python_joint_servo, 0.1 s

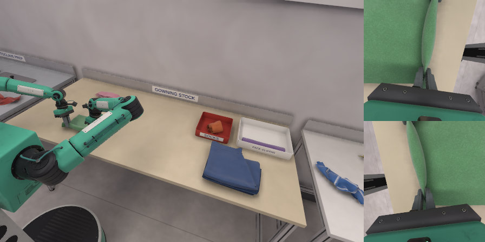R joints 107 27 -118 102 -59 61 -27, 519 -58 29, -24 23 -94, 97 -2 -25, 8. L joints 103 37 -113 105 -65 68 -32, 518 122 29, -24 -22 -95, -97 3 24, 8. Torso joints 530. Base. Camera -243 -822 901, 76 17 -62, 27 -96 7
right.servo_j([1.865, 0.479, -2.064, 1.783, -1.027, 1.070, -0.473])
right.gripper.move(0.008)
left.servo_j([1.795, 0.653, -1.972, 1.831, -1.129, 1.194, -0.557])
left.gripper.move(0.008)
torso.move(0.530)
base.move(0.000, 0.000, 0.000)

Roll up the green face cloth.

right.servo_j([1.821, 0.464, -2.038, 1.697, -0.923, 1.166, -0.540])
right.gripper.move(0.007)
left.servo_j([1.758, 0.619, -1.954, 1.737, -1.022, 1.290, -0.617])
left.gripper.move(0.006)
